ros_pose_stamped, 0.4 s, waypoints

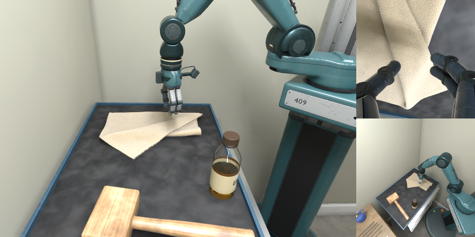R 364 -350 987, 0 0 -100, 38 92 0, 36, tips 0 -26 122, 10 25 123, -10 24 123. Camera 838 87 1316, -66 -56 -50, -66 75 4
pose: {position: {x: 0.3639, y: -0.3504, z: 0.9865}, orientation: {x: 0.194, y: 0.981, z: 0.001, w: 0.001}}
gripper: {position: 0.0358}
thumb: {thumb_x: 0.0000, thumb_y: -0.0257, thumb_z: 0.1224}
index: {index_x: 0.0097, index_y: 0.0245, index_z: 0.1231}
middle: {middle_x: -0.0097, middle_y: 0.0244, middle_z: 0.1231}

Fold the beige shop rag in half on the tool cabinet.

pose: {position: {x: 0.5072, y: -0.3599, z: 0.9419}, orientation: {x: -0.046, y: 0.999, z: 0.000, w: 0.001}}
gripper: {position: 0.0360}
thumb: {thumb_x: 0.0000, thumb_y: -0.0260, thumb_z: 0.1223}
index: {index_x: 0.0097, index_y: 0.0246, index_z: 0.1230}
middle: {middle_x: -0.0097, middle_y: 0.0246, middle_z: 0.1230}
